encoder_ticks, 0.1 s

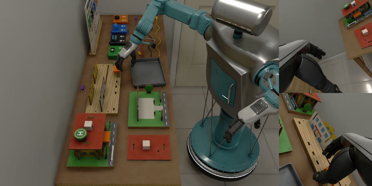R joints 116 68 -94 121 65 -65 51, 567 -273 115, 4 1 -100, 99 14 4, 50, tips 15 14 124, 21 79 125, 4 80 126. L joints 51 92 16 125 98 -99 36, 412 390 292, 0 0 -100, -100 0 0, 96, tips 15 12 123, 21 -106 124, 4 -106 125. Torso joints 131. Base. Camera 915 749 981, -27 -66 -70, -92 38 -1
3367,2823,983,3427,2789,1312,2629,50,15,14,124,21,79,125,4,80,126,2630,3093,2225,3465,3166,925,2452,96,15,12,123,21,-106,124,4,-106,125,131,0,0,2048

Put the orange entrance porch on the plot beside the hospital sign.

3397,2809,946,3403,2759,1269,2723,50,15,14,124,21,80,125,5,80,126,2630,3091,2225,3466,3165,924,2452,96,15,12,123,21,-106,124,4,-106,125,131,0,0,2048
